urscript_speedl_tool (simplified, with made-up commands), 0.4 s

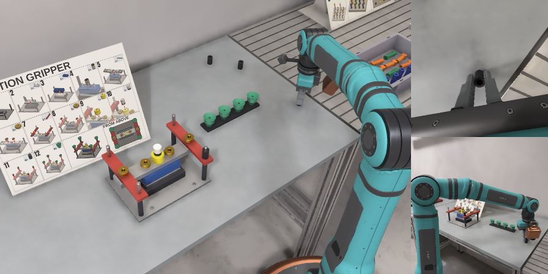R 361 1006 1175, 0 100 0, 22 0 97, 18. Base. Camera 1031, 3 72 70, 100 -4 0

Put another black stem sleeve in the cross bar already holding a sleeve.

speedl(in_tool([0.032, -0.027, -0.070, 0.00, 0.00, 0.00]), a=5)
rq_move(225)
set_base([0.000, 0.000, 0.000])
